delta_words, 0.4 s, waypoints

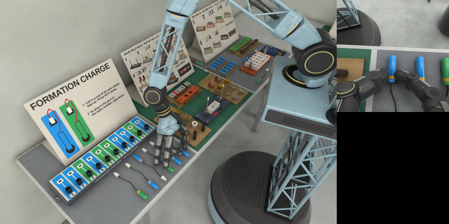R 63 890 676, 40 86 -33, -65 1 -76, 7, tips 0 -18 177, 30 124 157, 0 12 179, -30 124 157. Base. Camera 915, 0 70 71, 100 -1 0

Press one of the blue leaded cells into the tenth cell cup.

R left 1 up 18 away 1 tipleft 1 close 7t500507497i500495505m500491496r500495505
